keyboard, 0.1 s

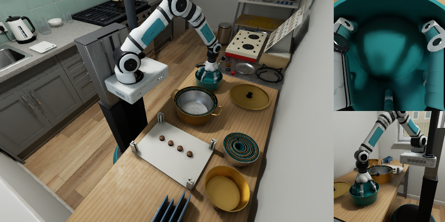R 287 776 1034, 0 100 0, 73 0 68, 147, tips 0 -86 146, 80 -27 147, 48 63 152, -47 63 152, -79 -27 148. Base. Camera 835, -2 74 67, 100 3 0

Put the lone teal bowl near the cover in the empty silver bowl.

> a1 r7 z12
